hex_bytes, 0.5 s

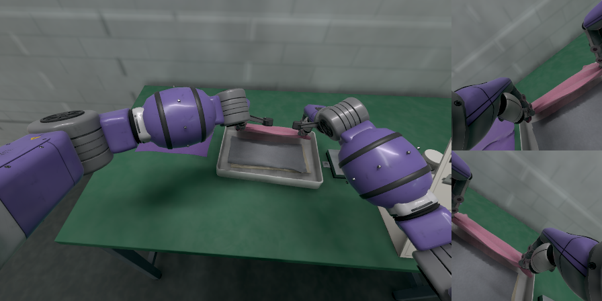R 241 451 450, 2 99 17, 15 -17 97, 0, tips 16 47 124, 24 47 124, 6 50 126, -10 43 56. L 49 450 480, 3 99 17, -15 17 -97, 0, tips 15 -49 122, 24 -45 124, 6 -45 125, -10 -43 55. Base. Head 12 50. Camera 540, 0 77 64, 100 0 0

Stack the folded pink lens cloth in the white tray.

80C6308749597F1800FFF80080080080080080080080080080080080080F9CC87A6A4801801FFF800800800800800800800800800800800800800800800800800
